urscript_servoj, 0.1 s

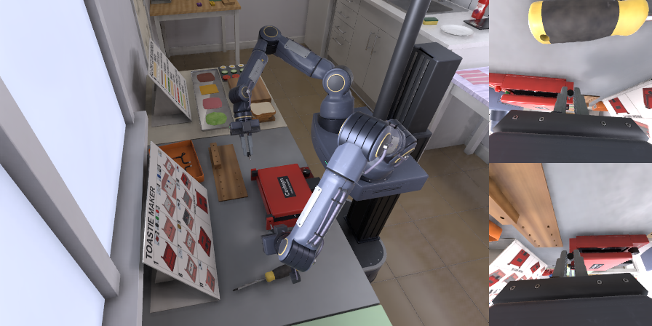R joints 34 60 56 101 143 -40 -62, 478 -23 913, 0 68 -74, -100 -5 -5, 12. L joints 21 47 -23 79 37 78 35, 470 335 880, 0 -71 -70, 100 1 0, 12. Torso joints 525. Base. Camera 662 840 1691, -14 -71 -69, -98 20 -1
servoj([0.5925, 1.0385, 0.9715, 1.7572, 2.4968, -0.7044, -1.0831]) # right
rq_move(227) # right
servoj([0.3687, 0.8219, -0.4058, 1.3771, 0.6446, 1.3556, 0.6190]) # left
rq_move(227) # left
set_torso([0.525])
set_base([0.000, 0.000, 0.0000])

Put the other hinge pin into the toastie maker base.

servoj([0.6075, 1.1100, 0.9724, 1.7702, 2.4537, -0.6506, -1.0217]) # right
rq_move(254) # right
rq_move(255) # left
set_base([0.000, 0.000, -0.0004])
